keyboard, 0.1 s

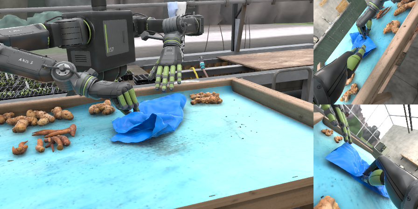R -72 262 715, 49 86 -12, 84 -50 -20, 0, tips 14 41 125, 16 52 126, 6 45 63, -10 43 56, -22 41 51. L 22 234 912, 0 100 -1, 20 1 98, 29, tips 55 -104 74, 26 -142 99, 4 -154 102, -17 -143 100, -39 -123 85. Camera 1181, -1 31 95, 100 5 0

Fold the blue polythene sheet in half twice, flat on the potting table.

L> a8 f3 s13 k1 x1
